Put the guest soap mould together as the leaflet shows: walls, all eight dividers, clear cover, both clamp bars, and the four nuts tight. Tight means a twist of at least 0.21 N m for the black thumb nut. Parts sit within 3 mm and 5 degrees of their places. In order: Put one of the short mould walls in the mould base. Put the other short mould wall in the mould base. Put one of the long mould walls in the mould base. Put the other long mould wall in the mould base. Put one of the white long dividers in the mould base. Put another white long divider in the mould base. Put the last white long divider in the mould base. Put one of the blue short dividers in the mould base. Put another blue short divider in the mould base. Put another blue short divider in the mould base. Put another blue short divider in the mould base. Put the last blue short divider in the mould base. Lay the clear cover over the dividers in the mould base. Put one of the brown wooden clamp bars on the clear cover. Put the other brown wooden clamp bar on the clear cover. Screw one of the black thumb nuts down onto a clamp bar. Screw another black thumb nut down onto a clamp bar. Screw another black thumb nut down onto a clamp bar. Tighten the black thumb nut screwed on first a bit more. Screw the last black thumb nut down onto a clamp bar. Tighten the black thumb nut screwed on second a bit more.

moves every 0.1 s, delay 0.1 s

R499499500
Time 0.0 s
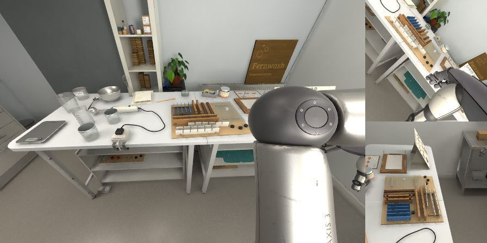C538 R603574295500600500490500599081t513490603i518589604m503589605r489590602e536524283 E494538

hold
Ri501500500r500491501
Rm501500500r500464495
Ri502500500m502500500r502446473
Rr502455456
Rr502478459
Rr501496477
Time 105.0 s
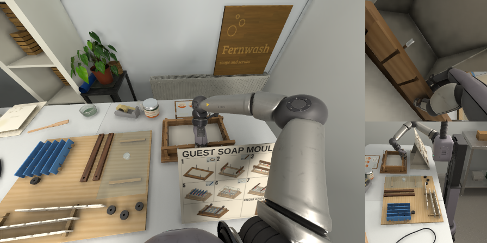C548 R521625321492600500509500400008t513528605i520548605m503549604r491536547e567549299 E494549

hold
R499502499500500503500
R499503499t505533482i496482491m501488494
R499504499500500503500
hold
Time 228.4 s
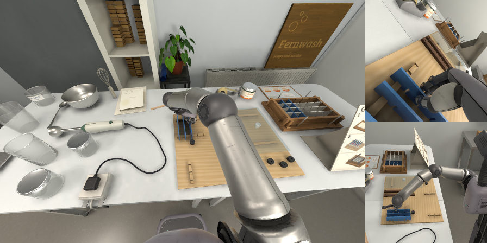C548 R510629363500600499599500510000t513534604i519546605m505546605r492534554e522551303 E494549

R499462499m500493497r500500498
R499452499r500500498
R500446498t501513495r500500498
R502444496500501500500
R509449489r500500498
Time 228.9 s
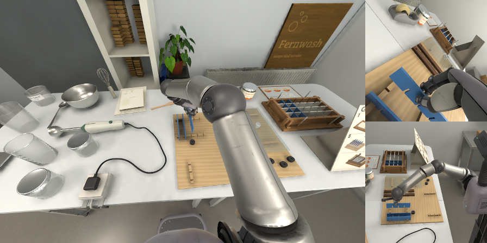C548 R510612364500600499599500510000t513534604i520545605m506546605r492534551e522543300 E494549

R515457481500502499500
R519472476500502500500
R519484476500502500500r500501498
R513494484
R507498492e502492494
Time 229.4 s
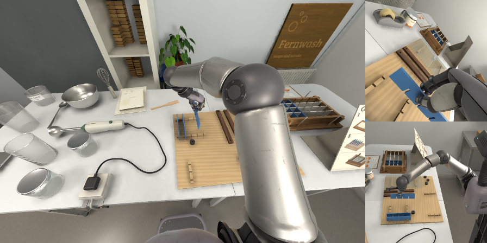C548 R516598356500600500600500508000t513534604i520545605m506546605r492535548e529529293 E494549

Re498498498
Rt502513495r500501499
hold
hold
B500496500
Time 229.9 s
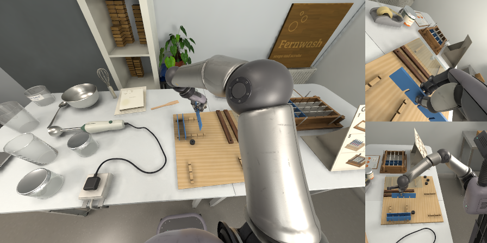C548 R518598355500600499600500508000t513534604i520545605m506546605r492536547e530527291 E494549

R499499499 B500489500
B500480500
R503499499500501500500 B500472500
B500465500
B500457500
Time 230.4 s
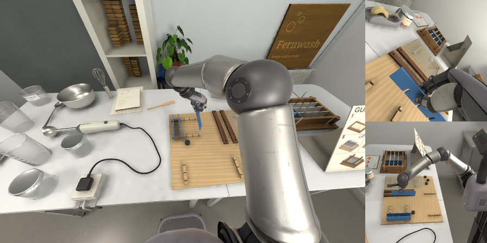C548 R518597355501600499600499507000t513534604i520545605m505546605r492536547e529527291 E494549

B500451500
B500444500
B501439500
B501434501
B500431501
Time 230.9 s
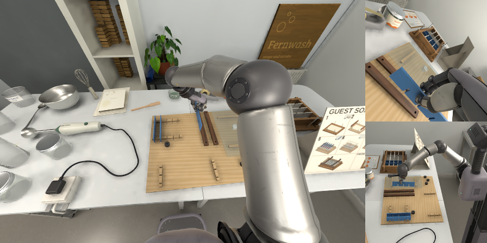C548 R518597355501600499600499507000t513534604i520545605m505546605r492536547e527528291 E494549

B500428500
B500425500
B501424500
B500424500
B500425500
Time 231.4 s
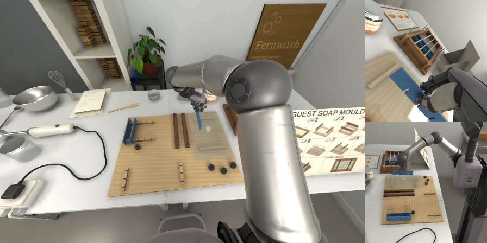C548 R518597355501600499600499507000t513534604i520545605m505546605r492536547e530528291 E494549

B500427500
B501429500
B501433500
B500437501
B500442501
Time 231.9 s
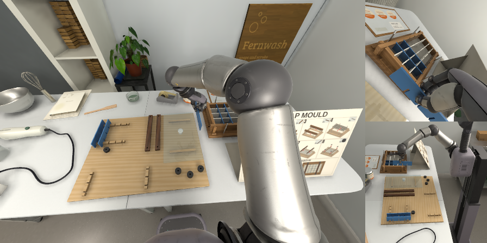C548 R518597355500600499600500507000t513534604i520545605m505546605r492536547e529527291 E494549

R497499498 B500447500
B500454500
B500462500
B500469500
B500477500
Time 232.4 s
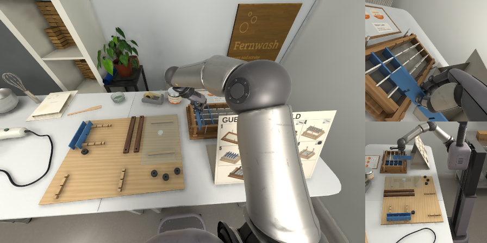C548 R517598355500600499600500507000t513534604i520545605m505546605r492536547e527528291 E494549

B500485500
Ri498493497m499492496 B501493500
B505492500
B512483500
B521470500
